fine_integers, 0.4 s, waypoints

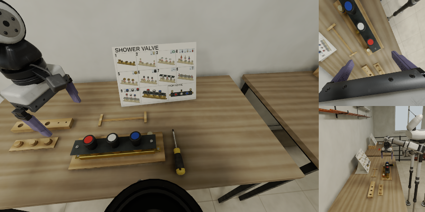R 517 232 264, 0 0 -100, -95 32 0, 110. Base. Head -6 47. Camera 249 -8 554, 68 -7 -73, -10 -100 0
51659,23211,26395,18376,-25468,-30,11000,0,0,0,-994,8191

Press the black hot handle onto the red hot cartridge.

done
